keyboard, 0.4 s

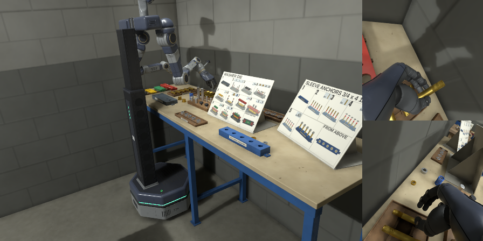R 209 503 2015, 23 96 15, 55 0 -83, 20, tips 15 30 123, 23 64 124, 6 65 124, -10 40 65, -21 39 59. L 14 454 2304, 90 42 -10, 8 -40 -91, 10, tips 15 -31 124, 23 -56 125, 6 -55 125, -10 -43 56, -22 -42 51. Base. Camera 595, -3 35 93, 100 8 0

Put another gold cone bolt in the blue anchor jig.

R> d13 f35 w7 k3 j5 z5 index -1 0 1 middle 0 1 0 ring 1 0 0 little -1 0 0 L> x10
